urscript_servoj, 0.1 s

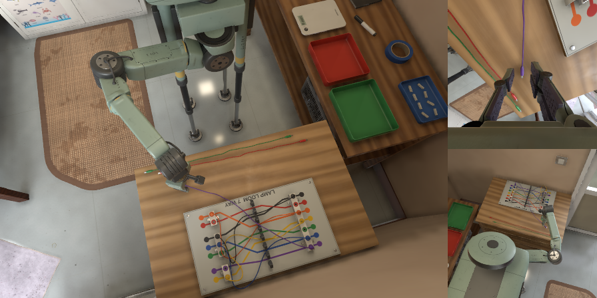R joints 87 103 -86 112 -76 88 -33, 619 -223 65, 0 1 -100, 86 -52 0, 32. Torso joints 590. Base. Camera 851 -136 1038, -31 8 -95, 26 96 0
servoj([1.5214, 1.7938, -1.5015, 1.9617, -1.3351, 1.5419, -0.5829])
rq_move(188)
set_torso([0.590])
set_base([0.000, 0.000, 0.0000])

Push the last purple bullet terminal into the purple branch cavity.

servoj([1.5235, 1.7918, -1.5081, 1.9621, -1.3423, 1.5402, -0.5867])
